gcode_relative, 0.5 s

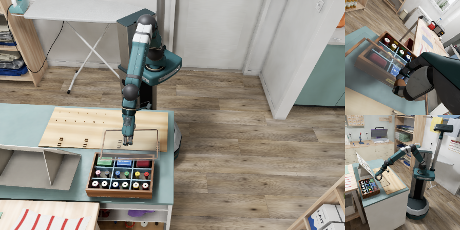R 407 -524 122, 0 0 -100, 53 -85 0, 16, tips 15 30 124, 22 60 125, 3 62 126. Base. Camera 1022 -997 1133, -42 53 -73, 75 66 6

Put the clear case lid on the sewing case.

G91 G1 X44.7 Y-72.1 Z-2.6 A0.0 B0.0 C0.0 S0.6
